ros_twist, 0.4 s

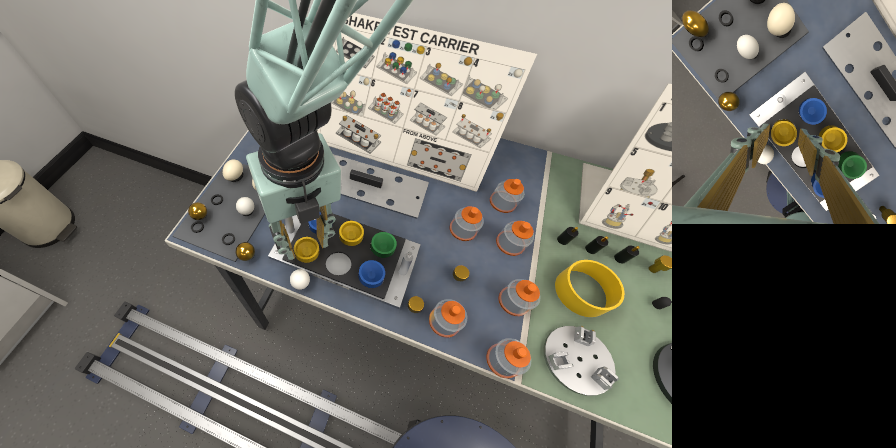R 591 -315 58, 0 0 -100, -71 -71 0, 58. Base. Camera 404 -31 680, 20 -47 -86, -92 -39 0

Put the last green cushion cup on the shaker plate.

twist: {linear: {x: 0.005, y: -0.105, z: 0.085}, angular: {x: -0.01, y: -0.01, z: -0.04}}
gripper: {position: 0.058}
cmd_vel: {linear: {x: 0.000, y: 0.000}, angular: {z: 0.000}}
